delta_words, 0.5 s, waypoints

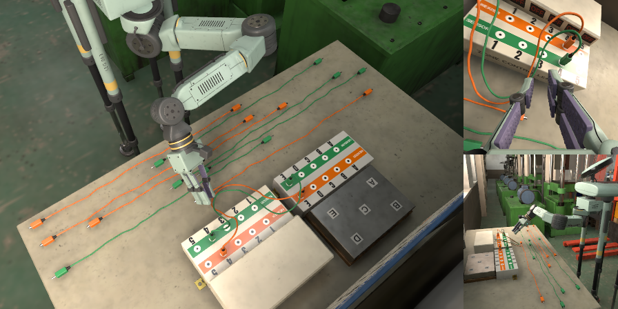R -60 896 413, 37 73 -58, -57 -31 -76, 21. Base. Camera 1009, 1 86 52, 100 -1 0

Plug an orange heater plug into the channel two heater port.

R right 4 down 9 away 18 tipaway 11 ccw 23 tipleft 21
